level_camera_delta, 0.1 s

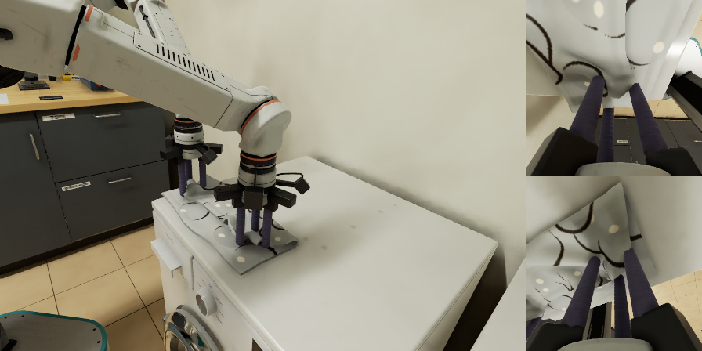R 3 372 474, 0 100 1, 83 1 -56, 42. L -162 372 662, 0 100 -1, -57 0 -82, 42. Camera 406, 3 44 90, 100 -6 0

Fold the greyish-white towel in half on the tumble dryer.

R500490499 L499490500500500500500
